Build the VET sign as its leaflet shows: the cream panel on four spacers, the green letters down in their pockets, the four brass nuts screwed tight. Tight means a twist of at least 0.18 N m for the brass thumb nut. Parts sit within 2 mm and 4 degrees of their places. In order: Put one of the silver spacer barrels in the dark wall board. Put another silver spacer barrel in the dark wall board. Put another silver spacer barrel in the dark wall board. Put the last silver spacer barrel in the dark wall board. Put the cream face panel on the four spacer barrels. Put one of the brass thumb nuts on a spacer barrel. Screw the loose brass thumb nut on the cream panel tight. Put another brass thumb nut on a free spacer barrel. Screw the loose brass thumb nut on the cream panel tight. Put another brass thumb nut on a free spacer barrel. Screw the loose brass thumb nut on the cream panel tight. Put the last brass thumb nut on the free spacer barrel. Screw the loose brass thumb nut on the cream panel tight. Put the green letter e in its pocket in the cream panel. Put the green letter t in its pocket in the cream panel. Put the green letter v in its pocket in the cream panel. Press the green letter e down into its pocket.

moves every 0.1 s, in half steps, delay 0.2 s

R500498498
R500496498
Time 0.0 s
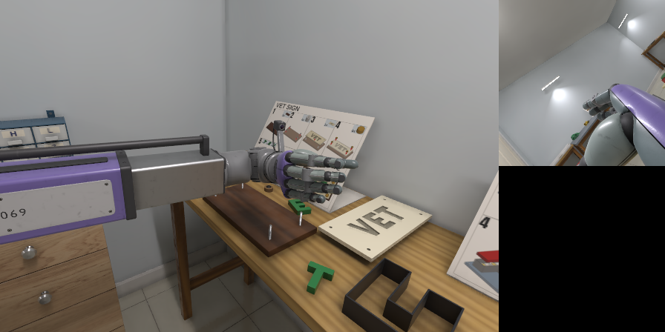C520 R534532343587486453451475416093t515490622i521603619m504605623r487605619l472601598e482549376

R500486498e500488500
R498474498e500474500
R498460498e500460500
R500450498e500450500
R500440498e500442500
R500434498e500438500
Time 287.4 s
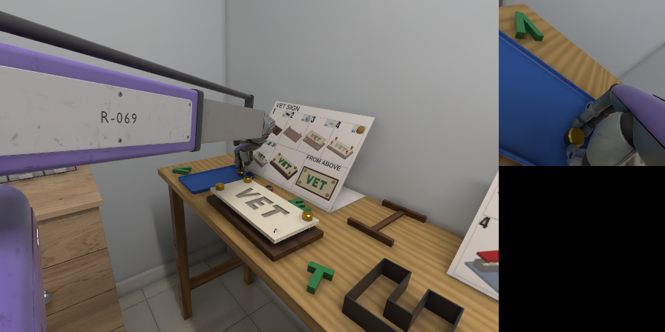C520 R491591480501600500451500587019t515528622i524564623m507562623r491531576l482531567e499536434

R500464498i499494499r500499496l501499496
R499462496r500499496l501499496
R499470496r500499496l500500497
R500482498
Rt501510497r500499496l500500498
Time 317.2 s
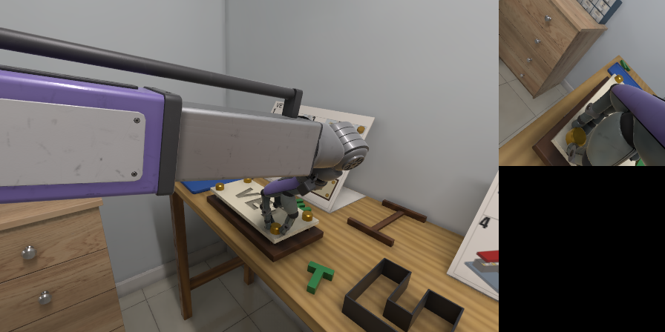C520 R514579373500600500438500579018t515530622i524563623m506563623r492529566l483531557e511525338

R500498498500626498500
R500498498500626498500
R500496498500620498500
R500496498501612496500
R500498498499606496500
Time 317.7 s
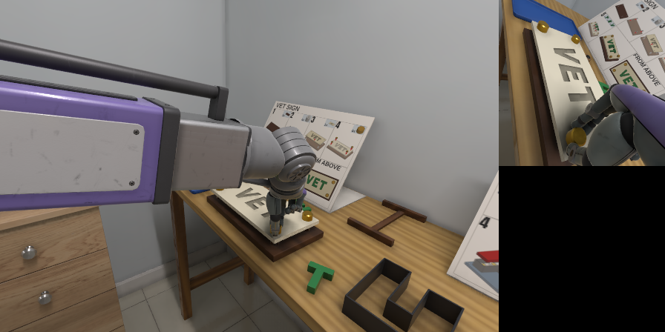C520 R514579373499600500538501593017t515530622i524563623m506563623r492528565l483531557e485524332

R500498498499604496500
R500498498500602498500
R500498498498610498500
R500498498498618498500
R500496498496624499500
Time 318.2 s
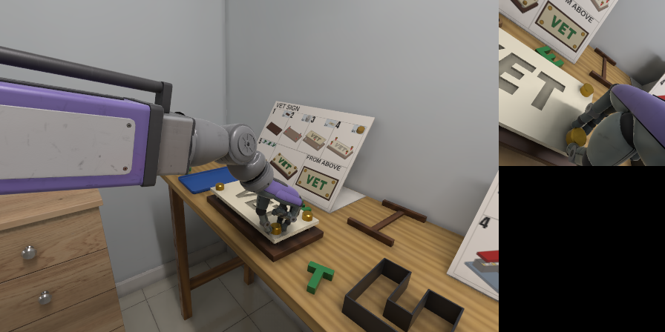C520 R514579373499600501598501519017t515530622i524563623m506564623r492528565l483531557e471524345

R502496498498626498500
R502498498496624501500
R500498498496622501500
R500496498496610501500
R500496498496588501500t501516495i499493499m500493497
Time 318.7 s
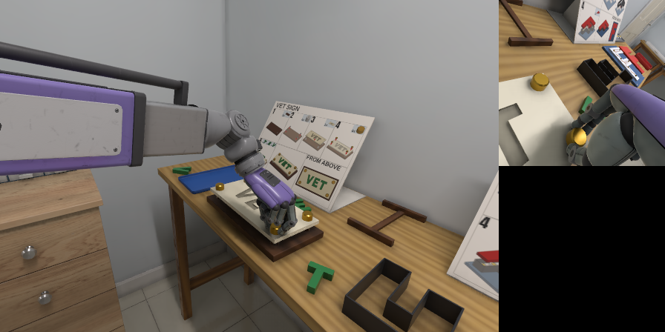C520 R514580373501600502566501425018t515530622i524562623m506563623r492528565l483531557e478524371

R500496498498552502500t500507498i500497499m500497499r500500499l500500501
R500496498498524502500t500499500i500501500m500501500r499500500l499500500
Rr499500500l501500500
Ri499501500r501500500l501500500
Rt501500500i499501500m500501500r501500500l501500500
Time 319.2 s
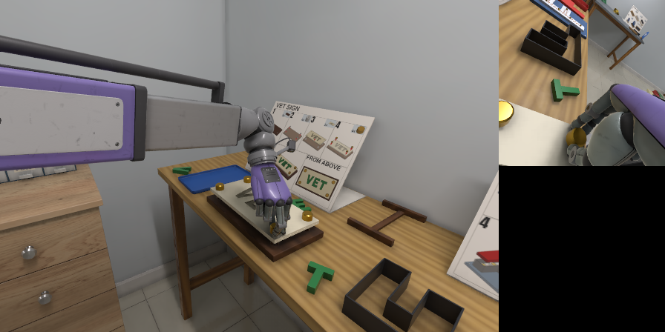C520 R514579373501600500529500404021t514528622i524564623m506565623r492528565l483531556e487525379

Rt501498500i500502500m500502500
Rt501494500i500509500m500506500r499500502l500500502
Ri500508499r499501505l499500508
Rt500498500i500504500m500503500r499501506l499500507
R500498498500498500500l499501510
R500498498500478500500r500501503
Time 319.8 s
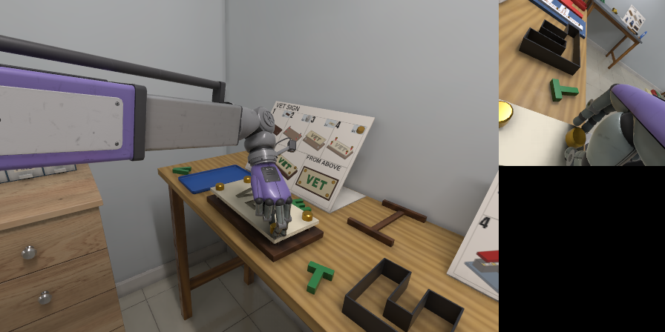C520 R514579373500600500530500404033t515523622i524572623m506571623r492529569l483530560e487525379

R500498498500452500500t500501500i500499500r500501503l500502504
R499498496500420500500r500501503l501501502
R499498496502396500500r499501503l501501502
R499498496502382500500r499501503l500501502
R499498496502378500500l500501502
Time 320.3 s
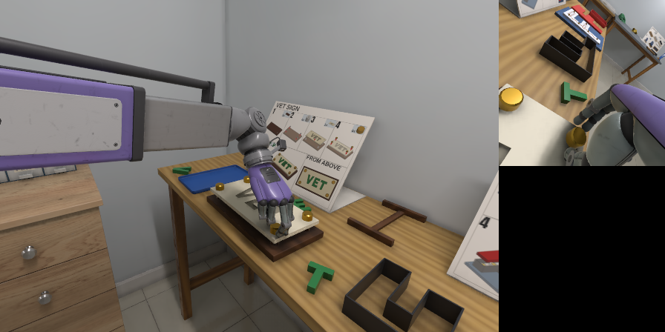C520 R514579373500600500570500429031t515524622i524571623m506571623r492531576l482532568e477524370

R499498496502374498500r500500501
R499498496502376498500
R499498496502380498500
R502498498502388500500
R501498496504394499500
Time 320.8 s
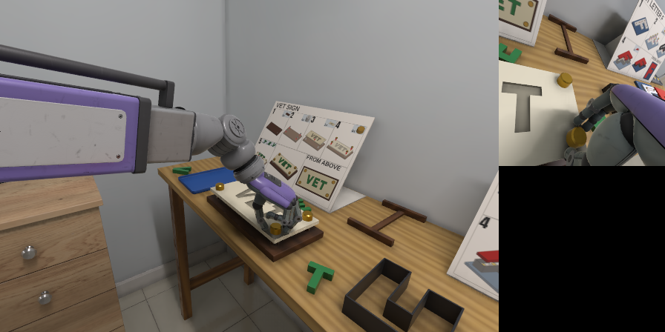C520 R514580373499600499597501524031t515524622i524571623m506571623r491531578l482533570e471524345

R503496495504396499500
R504496497504396499500
R502498500502388502500
R502498500502382502500
R502496500502376502500
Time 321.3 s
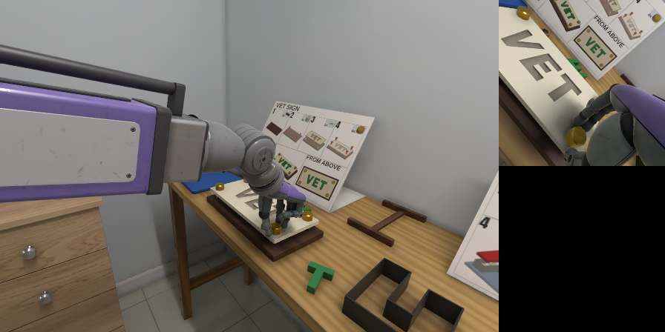C520 R514579373501600499551501586031t515524622i524571623m506571623r491531578l482533570e485524332

R502496498502374502500
R502498498503374504500
R502498498501374504500
R502498500500374502500
R500498500498378502500
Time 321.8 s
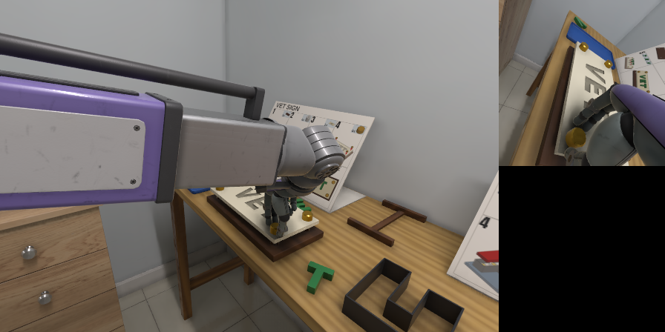C520 R514579373502600500452501588031t515524622i524571623m506571623r491531578l482533570e511524339

R500498500498396502500
R500498498498420502500t500502500i500497500m500497500l501500501
R500496498498454502500t500506500i500494500m500494500
Ri500494500m500494500
R500498498t500505500i500493500m500494500l500500501
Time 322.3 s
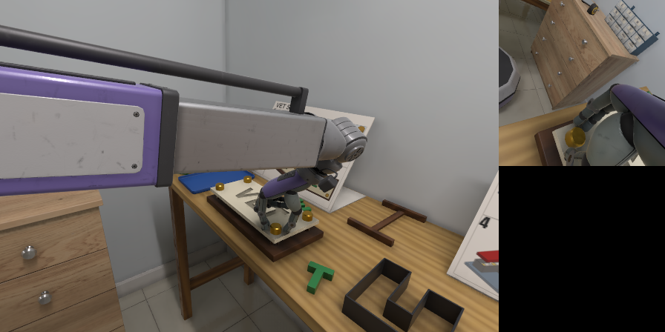C520 R514579373501600501402501521029t515525622i524569623m506569623r491531578l482533570e521525356

Rt500500499i500493499m500494500
Rt500504499i500497500m500497499
Rt501511496i499495499m500495497r500499497l501500498
Rt502519494i498493498m499493496r500499496l502499496
Rt502520493i498491498m499491496r500499496
Rr500499496l502499496
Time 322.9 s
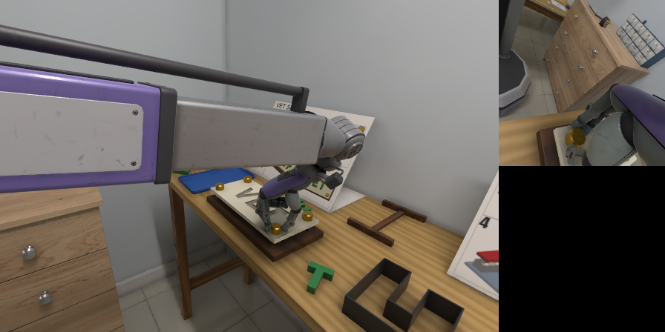C520 R514579373500600500402500517019t515529622i524563623m507564623r491531577l482532569e522525357

Rt502518494i499490498r500499496l501499496
Rr500499496l501499496
Rr500499496l501499496
R500496498500498500500r500499496l501500496
hold
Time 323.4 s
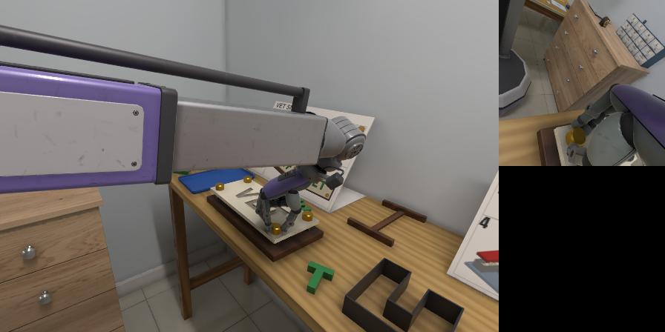C520 R514579373500600500402500517018t515530622i524563623m506563623r492529572l483530563e522525357

Rt503518494r500499496l500500498
R500498498500514500500
R500498498500538500500r500500496l500501498
R500498498500570500500
R500498498502598500500
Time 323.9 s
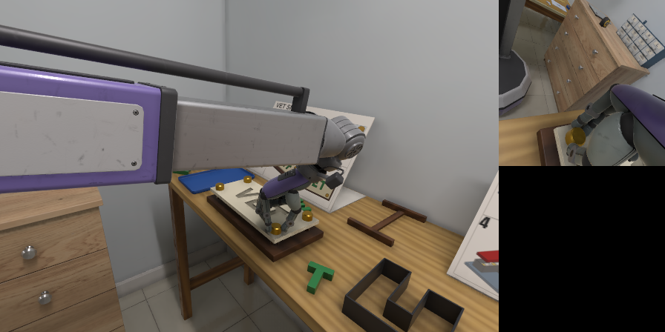C520 R514579373500600500403500522017t515530622i524563623m506563623r492528568l483530558e521525355

R499498496502616500500r500500497
R499498496502624500500
R500498498502626500500
R500498498502626500500
R498498498502624498500
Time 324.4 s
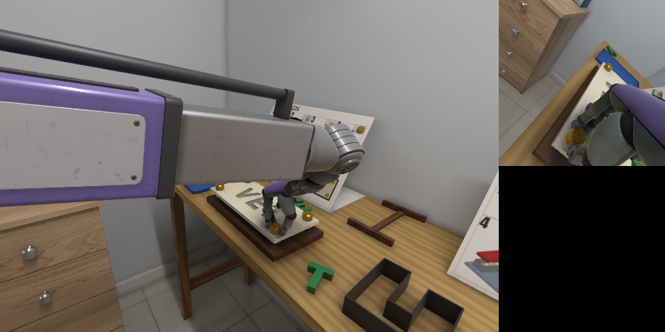C520 R514579373500600499454500589017t514530622i524563623m506563623r492528565l483531556e507525336

R498498498500624498500
R500498498502620498500
R500498498502610498500
R498498498500602498500
R498498498500602498500
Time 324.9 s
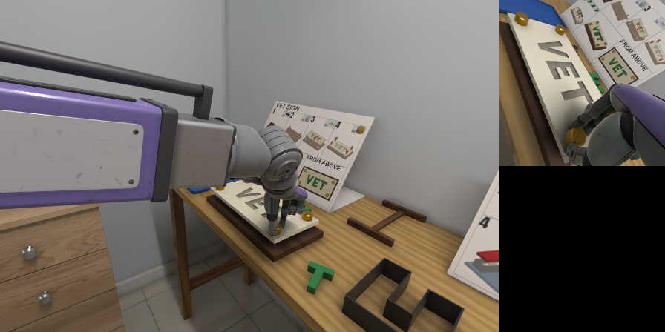C520 R514580373499600500553501585017t514530622i524563623m506562623r492528565l483531556e482524333

R498498500499602496500
R500498500499608496500
R500498500498616498500
R500498500498624498500
R500498500498624498500t505518494i497490498r500501498
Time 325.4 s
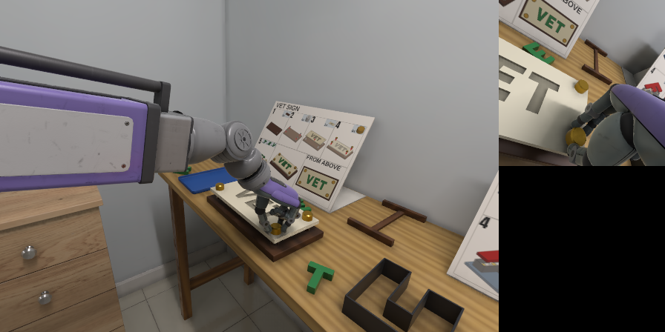C520 R514580373499600501599501514017t514530622i524563623m506563623r492528565l483531556e471524349

R500498500498624498500
R502498500496624501500
R502498500496614501500
R500498500496592503500t504517494m500493497
R500498498498560502500t502508498i499495499m500497499r500500499
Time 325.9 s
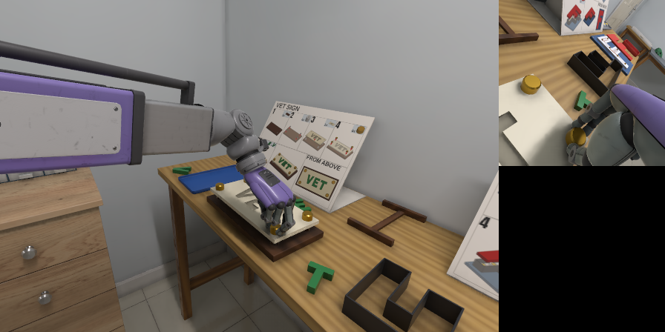C520 R514580373501600502562501422017t514530622i523563623m506562623r492529564l483531556e480525373

R500498498498528502500t500499500i501500500m501500500r500500501l501500500
Ri500501500m500501500r499500500l501500500
R500498500r500500499l499500500
Rt500499500i499501500m500501500r500500499l499500500
Ri499501500m500502500
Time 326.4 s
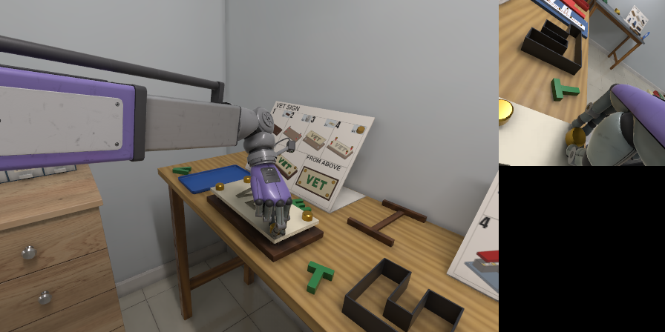C520 R514580373500600501531500405021t514528622i524565623m506564623r492529565l483531556e486525378

Rt501495500i500507500m500505500r500500501l501500502
Ri500509500m500507500r500500503l500500505
Rt501497500i500506499m500505500r499501510l500500507
Ri500501499m501502500l500500510
Ri500498500r499501505l500500505
